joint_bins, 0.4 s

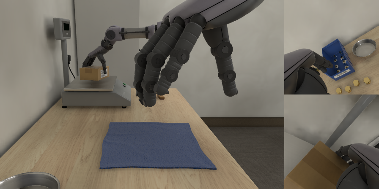R joints 31 30 51 21 -51 9, 587 -585 159, -1 2 -100, 90 -43 -2, 96, tips 15 -4 124, 26 109 120, 5 107 125, -16 108 121, -41 107 100. L joints 9 24 118 21 -88 11, 498 361 298, 0 0 -100, -100 0 0, 96, tips 15 12 123, 26 -105 124, 5 -106 125, -16 -106 122, -40 -102 103. Torso joints 718. Base. Camera 619 617 367, -22 -94 -27, -97 22 2

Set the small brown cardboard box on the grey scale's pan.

130 128 124 128 130 126 219 128 128 128 128 128 129 128 127 128 128 128 128 128 128 129 128 128 128 128 128 128 255 128 128 128 128 128 128 128 128 128 128 128 128 128 128 128 128 128 128 128
